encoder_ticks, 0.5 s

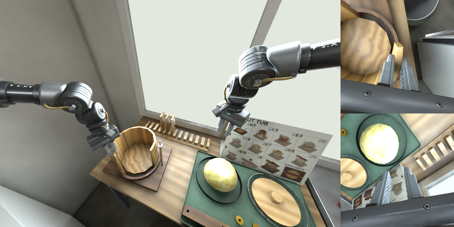R joints 130 22 -126 109 -60 29 -143, 500 -193 315, -1 -1 -100, 70 71 -1, 25. L joints 119 49 -126 123 -61 22 -150, 407 296 217, -18 -20 -96, -75 67 0, 12. Torso joints 754. Base. Camera 136 9 682, 78 7 -62, 9 -100 0
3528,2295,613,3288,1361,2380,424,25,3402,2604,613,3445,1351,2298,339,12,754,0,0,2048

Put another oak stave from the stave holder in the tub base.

3529,2295,613,3287,1361,2381,423,25,3367,2613,639,3401,1320,2295,294,0,754,0,0,2048
